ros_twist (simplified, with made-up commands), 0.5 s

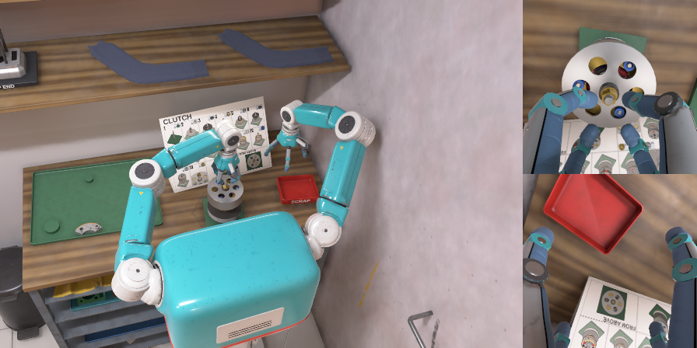R 497 -357 191, 0 1 -100, 31 95 1, 126, tips 0 -73 123, 72 0 123, 0 72 123, -72 0 123. L 425 -99 222, 0 0 -100, -69 72 0, 36, tips 0 25 123, 25 0 123, 0 -25 123, -25 0 123. Base. Camera -641 273 1555, 59 -28 -75, -34 -94 9

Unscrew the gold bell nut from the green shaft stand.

right_twist: {linear: {x: 0.000, y: 0.000, z: 0.001}, angular: {x: 0.00, y: 0.00, z: 0.00}}
right_gripper: {position: 0.126}
right_thumb: {thumb_x: 0.000, thumb_y: 0.000, thumb_z: 0.000}
right_index: {index_x: 0.000, index_y: 0.000, index_z: 0.000}
right_middle: {middle_x: 0.000, middle_y: 0.000, middle_z: 0.000}
right_ring: {ring_x: 0.000, ring_y: 0.000, ring_z: 0.000}
left_twist: {linear: {x: 0.003, y: -0.003, z: -0.064}, angular: {x: 0.00, y: 0.00, z: -0.28}}
left_gripper: {position: 0.018}
left_thumb: {thumb_x: 0.000, thumb_y: -0.013, thumb_z: -0.005}
left_index: {index_x: -0.017, index_y: 0.000, index_z: -0.006}
left_middle: {middle_x: 0.000, middle_y: 0.017, middle_z: -0.006}
left_ring: {ring_x: 0.017, ring_y: 0.000, ring_z: -0.006}
cmd_vel: {linear: {x: 0.000, y: 0.000}, angular: {z: 0.000}}
